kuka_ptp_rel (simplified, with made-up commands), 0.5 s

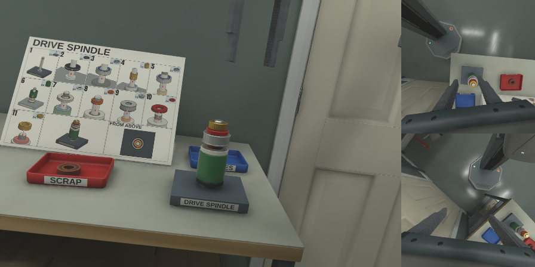R joints -9 145 31 133 -39 64 -129, 371 -239 1244, 0 0 -100, 0 100 0, 128. L joints 102 41 -77 124 -71 102 -117, 462 175 1172, 0 0 -100, 38 92 0, 60. Torso joints 759. Base. Camera 79 562 1173, 76 -60 -26, -59 -80 13

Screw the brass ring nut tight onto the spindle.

END
